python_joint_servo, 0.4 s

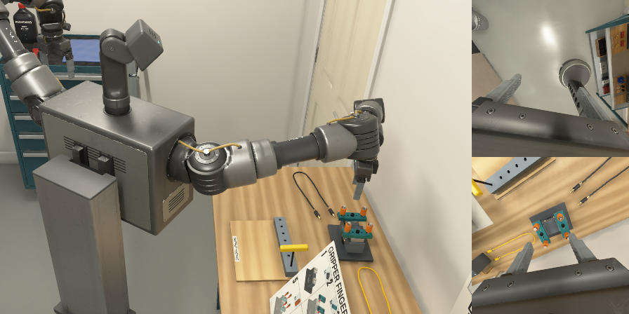R joints 108 51 -122 71 -76 17 -1, 553 -533 248, -1 0 -100, 95 33 0, 70. L joints 1 137 -7 116 -60 38 124, 346 530 445, 0 0 -100, 0 -100 0, 110. Torso joints 927. Base. Camera -740 -729 1201, 74 37 -57, 48 -87 6
right.servo_j([1.882, 0.897, -2.138, 1.235, -1.335, 0.289, -0.017])
right.gripper.move(0.070)
left.servo_j([0.010, 2.385, -0.121, 2.031, -1.053, 0.668, 2.158])
left.gripper.move(0.110)
torso.move(0.927)
base.move(0.000, 0.000, 0.000)

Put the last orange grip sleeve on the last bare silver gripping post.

finish()
